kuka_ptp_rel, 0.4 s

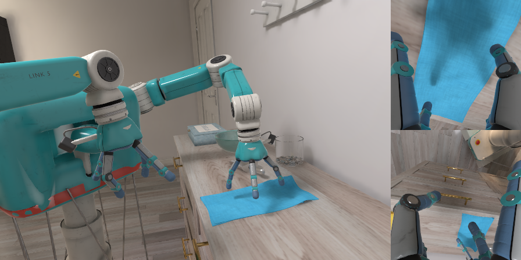R joints 92 46 -65 114 97 -88 -14, 394 -78 1026, 9 13 -99, -21 97 11, 64, tips 0 -39 123, 95 0 110, 0 39 123, -90 0 114. L joints 98 58 -102 97 -80 67 81, 501 246 911, 6 3 -100, 90 43 6, 126, tips 0 71 123, 92 0 112, 0 -71 124, -93 0 112. Torso joints 417. Camera 788 -381 1215, -59 78 -20, 80 59 -9

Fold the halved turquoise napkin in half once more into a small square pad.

R: PTP_REL {A1 -1.94, A2 3.80, A3 0.47, A4 3.99, A5 -0.12, A6 0.50, A7 -0.22}
R: GRIP(65.1)
L: PTP_REL {A1 -1.26, A2 -2.18, A3 -2.53, A4 -2.99, A5 3.09, A6 -2.12, A7 18.88}
